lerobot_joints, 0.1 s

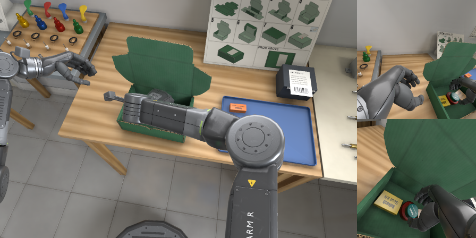R joints 96 13 -111 81 56 -72 99, 590 -48 859, 0 0 -100, 94 -33 0, 48, tips 15 16 125, 21 78 125, 4 79 125, -13 78 121, -27 80 109. L joints 59 22 -17 61 71 -75 11, 651 168 968, -14 -71 -69, -98 20 0, 30, tips 15 -24 124, 21 -69 125, 4 -69 125, -12 -70 122, -27 -71 109. Torso joints 270. Base. Camera 213 -151 1528, 46 3 -89, 4 -100 -1
{"right_j1.pos": 95.9, "right_j2.pos": 13.5, "right_j3.pos": -111.0, "right_j4.pos": 81.0, "right_j5.pos": 56.5, "right_j6.pos": -71.6, "right_j7.pos": 98.7, "right_grip.pos": 50, "right_thumb_x.pos": 15.3, "right_thumb_y.pos": 15.6, "right_thumb_z.pos": 124.7, "right_index_x.pos": 21.3, "right_index_y.pos": 78.0, "right_index_z.pos": 125.4, "right_middle_x.pos": 3.9, "right_middle_y.pos": 78.6, "right_middle_z.pos": 125.1, "right_ring_x.pos": -12.6, "right_ring_y.pos": 77.9, "right_ring_z.pos": 121.5, "right_little_x.pos": -26.9, "right_little_y.pos": 80.0, "right_little_z.pos": 109.3, "left_j1.pos": 59.0, "left_j2.pos": 22.2, "left_j3.pos": -16.5, "left_j4.pos": 61.4, "left_j5.pos": 71.1, "left_j6.pos": -75.2, "left_j7.pos": 11.4, "left_grip.pos": 31, "left_thumb_x.pos": 15.0, "left_thumb_y.pos": -24.4, "left_thumb_z.pos": 124.0, "left_index_x.pos": 21.1, "left_index_y.pos": -69.4, "left_index_z.pos": 125.4, "left_middle_x.pos": 4.5, "left_middle_y.pos": -68.7, "left_middle_z.pos": 125.0, "left_ring_x.pos": -12.5, "left_ring_y.pos": -69.5, "left_ring_z.pos": 121.5, "left_little_x.pos": -27.4, "left_little_y.pos": -71.4, "left_little_z.pos": 109.0, "t1.pos": 270.3, "forward.pos": 0.0, "left.pos": 0.0, "turn_left.pos": 0.0}

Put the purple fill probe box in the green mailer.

{"right_j1.pos": 99.4, "right_j2.pos": 17.4, "right_j3.pos": -109.5, "right_j4.pos": 85.7, "right_j5.pos": 58.5, "right_j6.pos": -73.3, "right_j7.pos": 96.3, "right_grip.pos": 49, "right_thumb_x.pos": 15.4, "right_thumb_y.pos": 15.0, "right_thumb_z.pos": 124.7, "right_index_x.pos": 21.3, "right_index_y.pos": 77.8, "right_index_z.pos": 125.4, "right_middle_x.pos": 3.8, "right_middle_y.pos": 78.2, "right_middle_z.pos": 125.1, "right_ring_x.pos": -12.6, "right_ring_y.pos": 78.1, "right_ring_z.pos": 121.5, "right_little_x.pos": -27.0, "right_little_y.pos": 80.2, "right_little_z.pos": 109.3, "left_j1.pos": 59.0, "left_j2.pos": 22.2, "left_j3.pos": -16.5, "left_j4.pos": 61.5, "left_j5.pos": 71.1, "left_j6.pos": -75.1, "left_j7.pos": 11.4, "left_grip.pos": 31, "left_thumb_x.pos": 15.0, "left_thumb_y.pos": -24.4, "left_thumb_z.pos": 124.0, "left_index_x.pos": 21.1, "left_index_y.pos": -69.9, "left_index_z.pos": 124.8, "left_middle_x.pos": 4.5, "left_middle_y.pos": -68.5, "left_middle_z.pos": 125.1, "left_ring_x.pos": -12.5, "left_ring_y.pos": -69.7, "left_ring_z.pos": 121.6, "left_little_x.pos": -27.5, "left_little_y.pos": -71.5, "left_little_z.pos": 109.0, "t1.pos": 269.8, "forward.pos": 0.0, "left.pos": 0.0, "turn_left.pos": 0.0}
